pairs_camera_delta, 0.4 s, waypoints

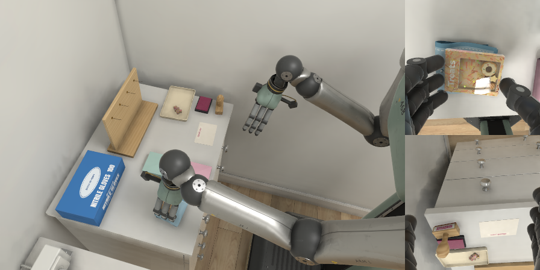R 188 -77 1060, -28 51 82, -26 78 -57, 126, tips 0 -75 145, 23 74 147, 0 74 147, -23 74 147. L -91 207 910, -10 57 81, 40 -72 56, 63, tips 0 40 145, 23 -39 147, 0 -40 147, -23 -36 146. Camera 1714, 4 -59 -81

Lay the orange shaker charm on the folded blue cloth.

R: position x=+0 y=+0 z=+1 | L: position x=-1 y=+5 z=+0 rotation rx=+0.0 ry=-0.8 rz=-1.2 grip=-14 thumb thumb_x=+0 thumb_y=-5 thumb_z=+0 index index_x=+0 index_y=+3 index_z=+0 middle middle_x=+0 middle_y=+4 middle_z=+0 ring ring_x=+0 ring_y=+0 ring_z=-1
